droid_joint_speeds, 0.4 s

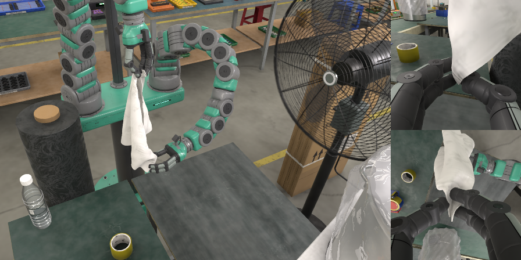R joints -22 4 6 11 -13 37 -99, 540 -141 485, 13 4 -99, -36 93 -1, 1, tips 0 -16 145, 12 1 147, -12 2 146. L joints -20 17 28 27 60 19 -71, 579 -138 103, 12 -99 -11, -99 -12 0, 0, tips 0 5 146, 12 -5 148, -12 -6 148. Camera 1355 -520 989, -62 46 -63, 55 83 6

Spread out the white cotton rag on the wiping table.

[0.14, -0.07, 0.02, 0.11, 0.07, -0.13, 0.63, 1.00, 0.000, 0.000, 0.000, 0.000, 0.000, 0.000, 0.000, 0.000, 0.000, 0.53, -0.18, -0.35, 0.05, -0.19, -0.06, 0.54, 1.00, 0.000, 0.000, 0.000, 0.000, 0.000, 0.000, 0.000, 0.000, 0.000]
